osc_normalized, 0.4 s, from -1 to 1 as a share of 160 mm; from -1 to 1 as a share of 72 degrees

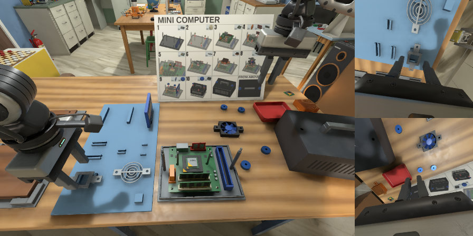R 480 -300 148, 0 0 -100, 27 96 0, 17. L 297 200 51, 0 0 -100, -100 6 0, 50. Base. Head -6 45. Camera 121 -8 371, 71 -7 -70, -10 -100 0

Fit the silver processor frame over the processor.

[0.000, 0.000, 0.000, 0.000, 0.000, 0.000, 0.70, -0.006, 0.020, -0.055, 0.000, 0.000, 0.000, 0.10, 0.000, 0.000, 0.000, 0.000, 0.000]
